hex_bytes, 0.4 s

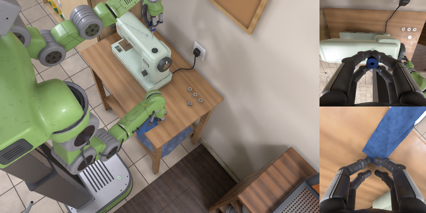R 27 1271 582, 6 99 16, -95 0 31, 5, tips 18 -11 146, 18 10 146, -18 11 147, -18 -11 147. L -1 927 890, 0 100 0, 62 0 -78, 0, tips 19 5 147, 18 -8 147, -18 -7 147, -18 6 146. Camera 1831, 3 89 45, 100 -3 0

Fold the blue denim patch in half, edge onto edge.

7D48188178587FAA8CB098007567F28008B27F38008547FF80079E7FF800800800800800800FFF800800800800800800800800800800800800
